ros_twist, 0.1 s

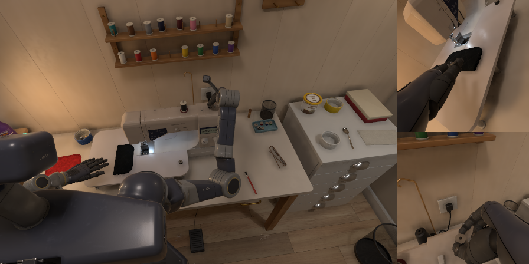R 557 -463 1073, 35 46 -82, 78 -63 -1, 7, tips 15 31 124, 15 62 125, 6 44 68, -10 42 60, -21 40 54. L 363 123 842, 15 -7 -99, -70 70 -15, 29, tips 56 -104 74, 27 -144 97, 4 -153 101, -18 -145 98, -40 -123 85. Base. Camera -173 -343 1749, 64 -5 -77, -12 -99 -4

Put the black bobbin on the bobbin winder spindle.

right_twist: {linear: {x: -0.004, y: 0.009, z: 0.000}, angular: {x: 0.00, y: 0.00, z: 0.00}}
right_gripper: {position: 0.000}
right_thumb: {thumb_x: 0.000, thumb_y: 0.000, thumb_z: 0.000}
right_index: {index_x: 0.000, index_y: 0.000, index_z: 0.000}
right_middle: {middle_x: 0.000, middle_y: 0.000, middle_z: 0.000}
right_ring: {ring_x: 0.000, ring_y: 0.000, ring_z: 0.000}
right_little: {little_x: 0.000, little_y: 0.000, little_z: 0.000}
left_twist: {linear: {x: 0.000, y: 0.000, z: 0.000}, angular: {x: 0.00, y: 0.00, z: 0.00}}
left_gripper: {position: 0.029}
left_thumb: {thumb_x: 0.000, thumb_y: 0.000, thumb_z: 0.000}
left_index: {index_x: 0.000, index_y: 0.000, index_z: 0.000}
left_middle: {middle_x: 0.000, middle_y: 0.000, middle_z: 0.000}
left_ring: {ring_x: 0.000, ring_y: 0.000, ring_z: 0.000}
left_little: {little_x: 0.000, little_y: 0.000, little_z: 0.000}
cmd_vel: {linear: {x: 0.000, y: 0.000}, angular: {z: 0.00}}
